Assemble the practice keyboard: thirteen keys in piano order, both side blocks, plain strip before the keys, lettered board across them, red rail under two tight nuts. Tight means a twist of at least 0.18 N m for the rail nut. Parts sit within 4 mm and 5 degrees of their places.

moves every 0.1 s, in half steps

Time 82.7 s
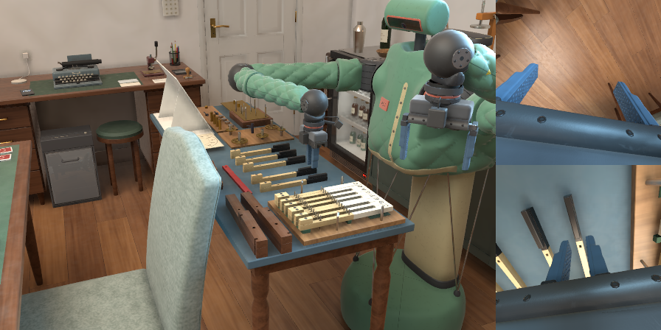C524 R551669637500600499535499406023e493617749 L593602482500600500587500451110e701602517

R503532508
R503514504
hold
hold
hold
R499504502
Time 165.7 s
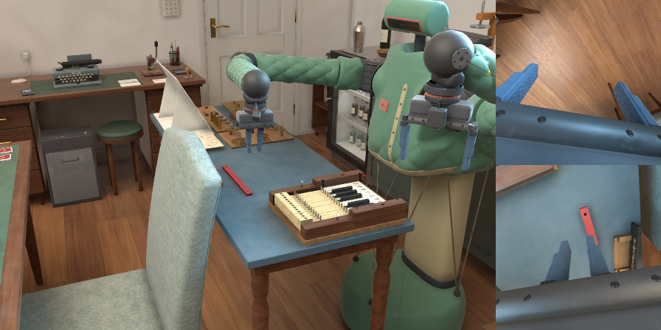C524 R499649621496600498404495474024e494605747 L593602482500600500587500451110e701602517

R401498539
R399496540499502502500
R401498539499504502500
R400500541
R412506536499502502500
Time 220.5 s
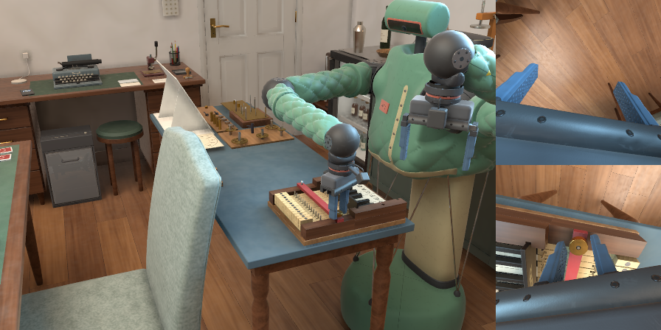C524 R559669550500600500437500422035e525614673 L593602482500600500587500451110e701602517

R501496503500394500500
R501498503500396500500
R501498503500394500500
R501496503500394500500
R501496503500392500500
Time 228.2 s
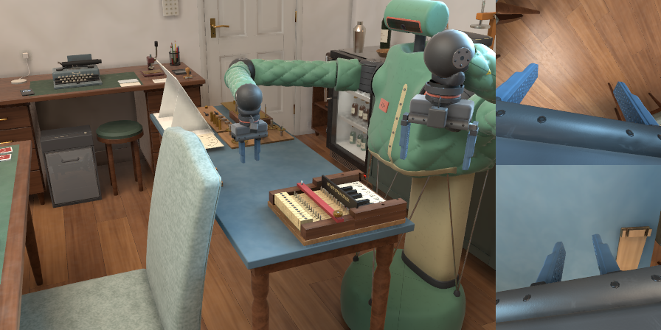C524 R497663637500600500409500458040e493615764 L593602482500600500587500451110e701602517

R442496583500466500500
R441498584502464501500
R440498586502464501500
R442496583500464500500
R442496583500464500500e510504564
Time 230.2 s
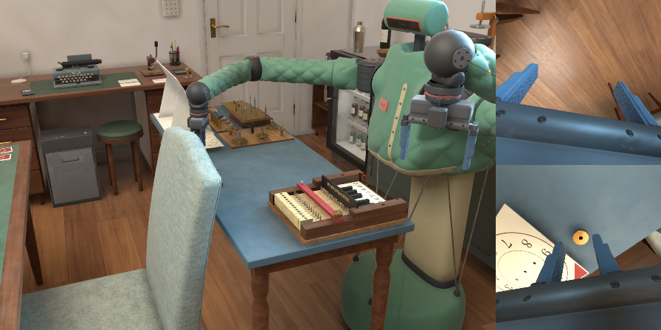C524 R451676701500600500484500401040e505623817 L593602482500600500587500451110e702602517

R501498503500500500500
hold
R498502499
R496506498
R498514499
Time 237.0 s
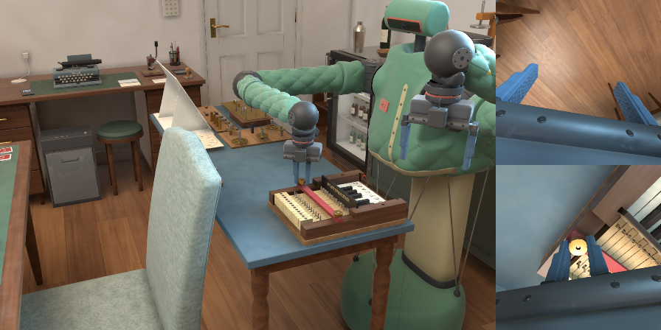C524 R539668602500600500592500462024e498619722 L593602482500600500587500451110e701602517

R501500503500606500500
R501498503500608500500
R501498503500612500500
R501498503500610500500
R503498504500610500500
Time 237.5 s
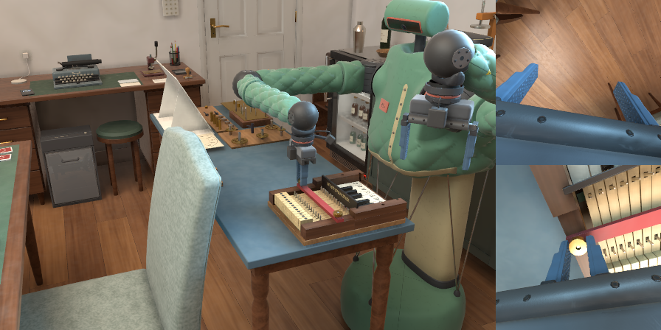C524 R539668602500600500516500401023e498618722 L593602482500600500587500451110e701602517

R503498504500608500500
R503498504500608500500
R503498504499610502500
R503498504499608502500
R503498504500608500500
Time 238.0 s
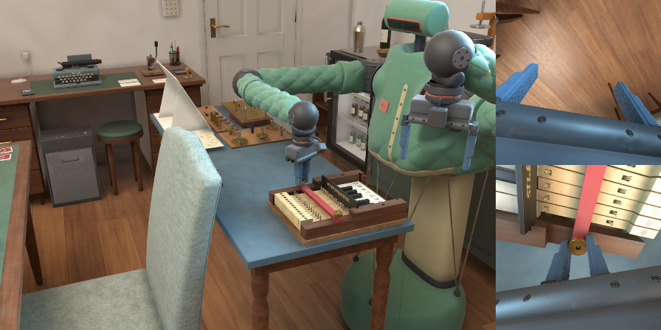C524 R539669602500600500424500435023e498617722 L593602482500600500587500451110e701602517

R504498502498608499500
R504498502498610499500
R504498502500610500500
R504498502500610500500
R504498502500610500500
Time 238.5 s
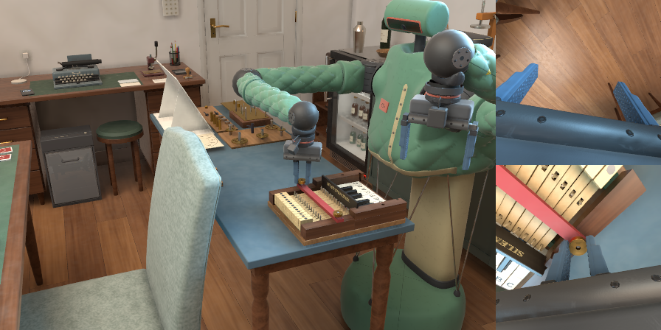C524 R539669602500600500405500532023e498616722 L593602482500600500587500451110e701602517

R504498502500606500500
R502498501500608500500e504496488
R502498501500608500500
R502498501499608502500
R502498501499604502500
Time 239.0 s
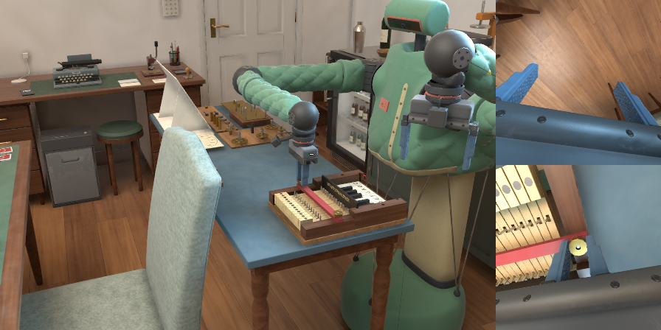C524 R539669602500600500477500597023e498614722 L593602482500600500587500451110e701602517

R502498501500580500500
R502498501500552500500
R502498501500538500500
R502498501500536500500
R502498501500534500500
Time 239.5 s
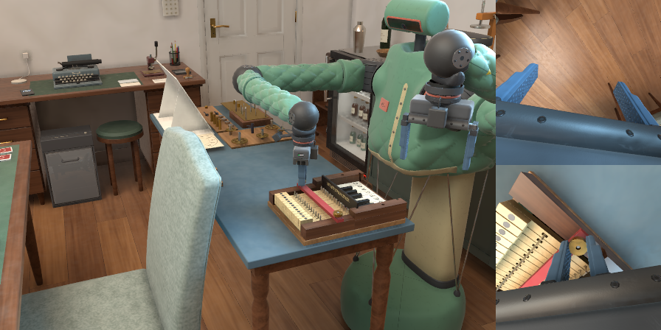C524 R539669602500600500524500597023e499613722 L593602482500600500587500451110e701602517

R502498501500540500500
R502498501500566500500
R502498501500580500515
R502498501500530500512
R501498503500466500500
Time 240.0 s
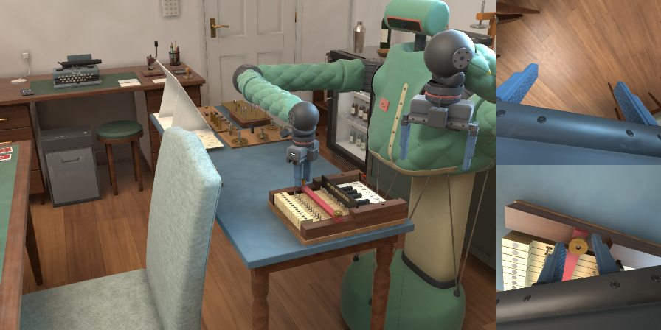C524 R539669602500600500559500581035e499613721 L593602482500600500587500451110e701602517

R500496504500420500500
R500496504500400500500
R501496503498394499500
R501496503498396499500
R501498503499394502500
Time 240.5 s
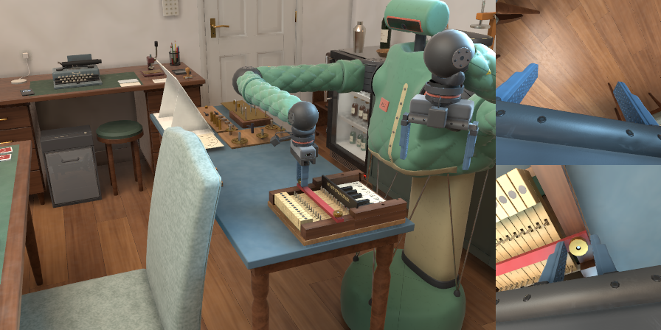C524 R539669602500600500470500595035e498615722 L593602482500600500587500451110e701602517

R501498503499394502500
R501496503500392500500
R501496503500394500500
R501498503500394500500
R501498503500396500500
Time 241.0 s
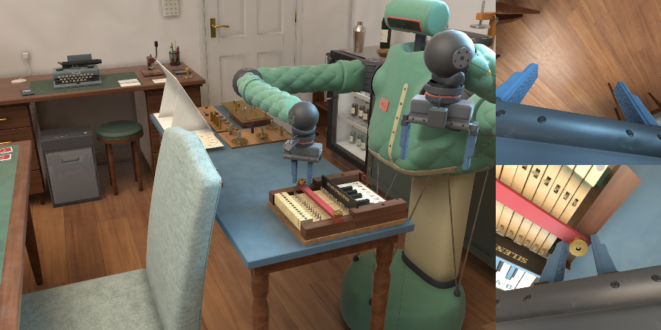C524 R539669602500600500403500526035e498616722 L593602482500600500587500451110e701602517

R501498503500394500500
R501496503500392500500
R503496504500394500500
R502496501500396500500
R502498501500396500500
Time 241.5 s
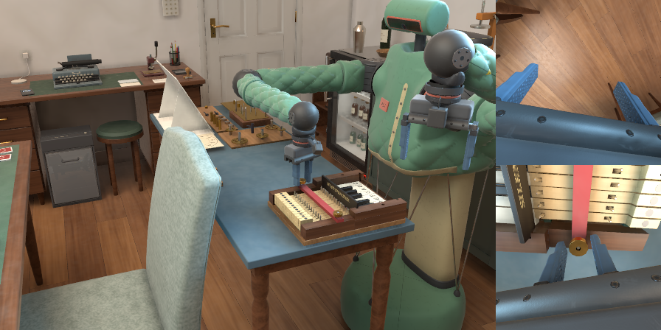C524 R539669602500600500427500432035e498617722 L593602482500600500587500451110e701602517

R501498503500396500500
R501496503500394500500
R501496503500394500500
R501496503500394500500
R501496503500396500500
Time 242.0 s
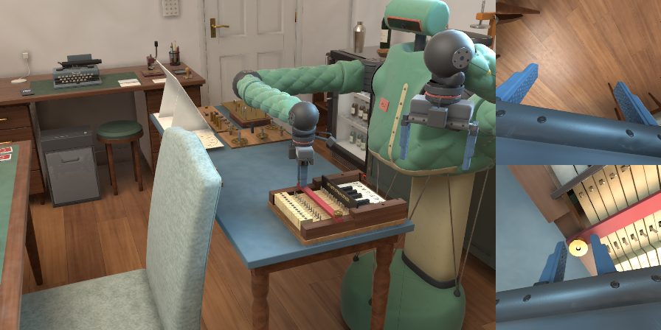C524 R539669602500600500518500402035e498618722 L593602482500600500587500451110e701602517

R501498503500394500500
R501498503500396500500
R501496503500396500500
R501496503500394500500
R501498503500392500500
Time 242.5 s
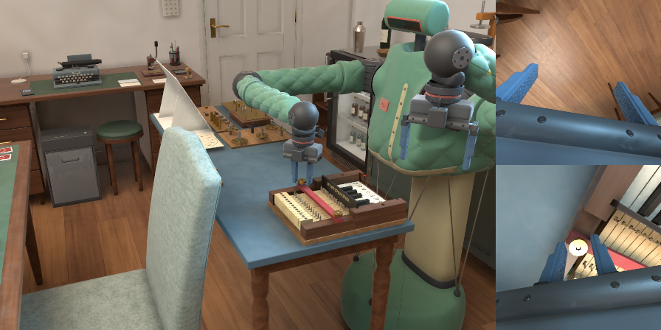C524 R539669602500600500592500462035e498619722 L593602482500600500587500451110e701602517

R501498503500400500465
R501498503500436500500
R501496503500472500500
hold
R501496503
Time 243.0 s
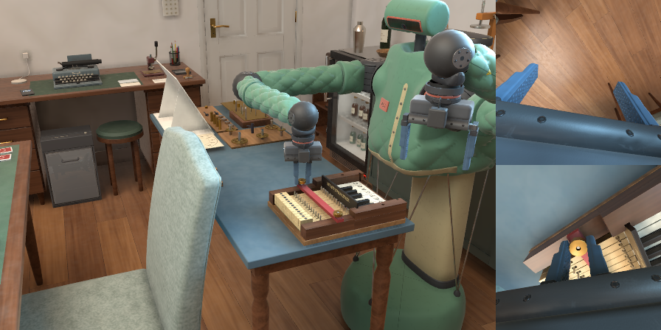C524 R539669602500600500600500501024e498620722 L593602482500600500587500451110e701602517

hold
hold
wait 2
R501496503500542500500
R501496503499586502500
R501496503499602502500
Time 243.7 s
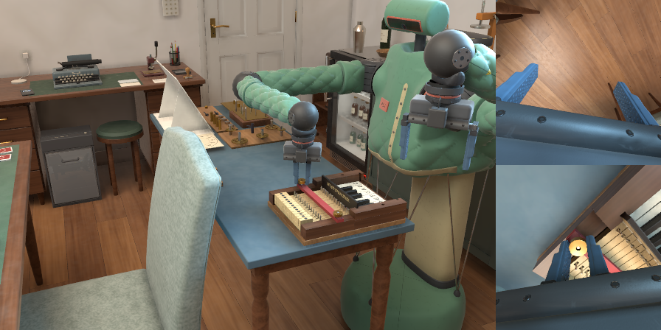C524 R539669602500600500595500470023e498619722 L593602482500600500587500451110e701602517

R501496503500604500500
R503496504500602500500
R503496504500604500500
R503496504500604500500
R503496504500604500500e504498488
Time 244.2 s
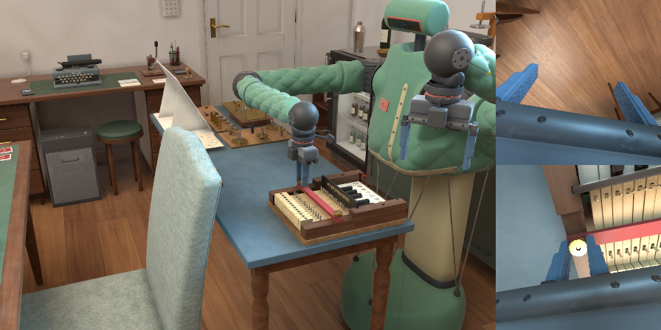C524 R539669602500600500528500404023e498619722 L593602482500600500587500451110e701602517

R503496504500604500500
R503496504500602500500
R503496504500604500500
R503496504500604500500
R503496504500602500500
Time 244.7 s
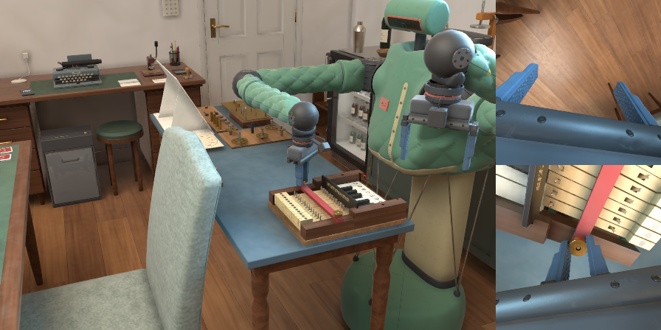C524 R539669602500600500436500423023e498618722 L593602482500600500587500451110e702602517

R504496502500604500500
R504496502499604502500e505496491
R504496502499604502500
R504496502500604500500
R504496502498604499500
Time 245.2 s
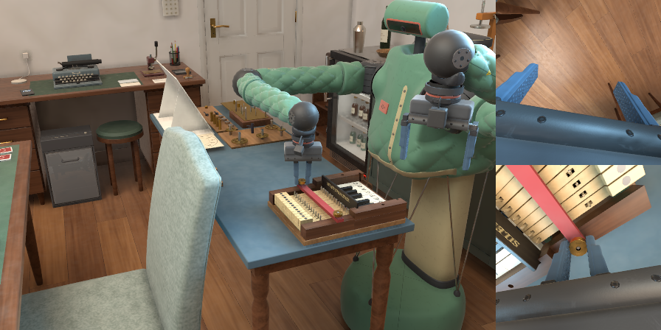C524 R539669602500600500401500511023e498616722 L593602482500600500587500451110e701603517

R504496502498602499500
R504496502500604500500
R504496502500604500500
R504496502500602500500
R504496502500604500500
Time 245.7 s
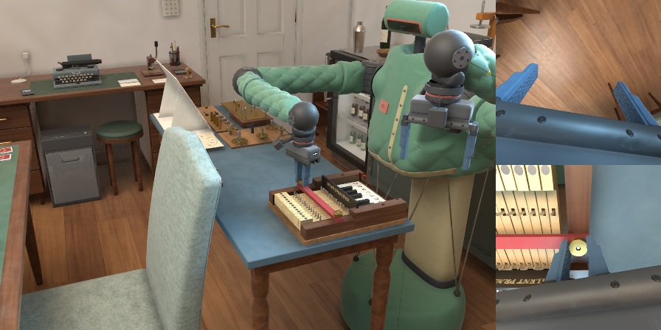C524 R539669602500600500453500588023e499615722 L593602482500600500587500451110e701603517

R502496501498606499500
R502496501500604500500
R502496501499604502500
R502496501497604501500
R502496501498592499515
